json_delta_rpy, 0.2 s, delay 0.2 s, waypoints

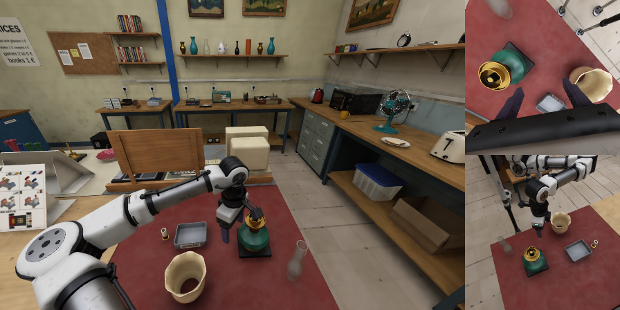R 614 -52 1027, -1 0 -100, -80 61 1, 78. Base. Camera 260 -10 1499, 87 -10 -49, -11 -99 0

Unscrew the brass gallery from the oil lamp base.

{"arm": {"position": {"x": 6.9, "y": -9.8, "z": 1.5}, "rotation": {"roll": 0.0, "pitch": 0.0, "yaw": -9.2}, "grip": 0.73}, "base": {"forward": -0.1, "left": -0.1, "turn_left": 0.0}}
